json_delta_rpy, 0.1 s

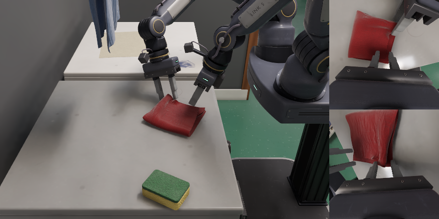R 492 172 27, -24 34 -91, 89 -30 -34, 38. L 412 231 55, 37 -9 -93, -33 -94 -4, 26. Camera 504 1103 590, 0 -83 -55, -100 0 0

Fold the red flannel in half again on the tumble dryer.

{"left": {"position": {"x": -1.7, "y": 0.9, "z": -3.8}}}
